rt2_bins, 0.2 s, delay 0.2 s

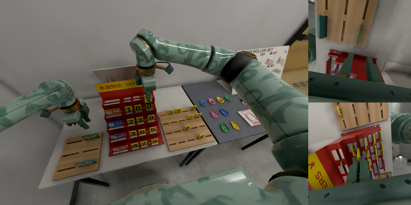R 456 -64 266, -1 0 -100, -100 0 1, 4. L 450 249 147, 0 0 -100, 100 1 0, 30. Base. Camera 119 -17 590, 66 -15 -74, -22 -98 0

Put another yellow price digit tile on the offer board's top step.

0 147 157 129 128 128 128 255 126 135 109 128 128 128 186 128 128 128
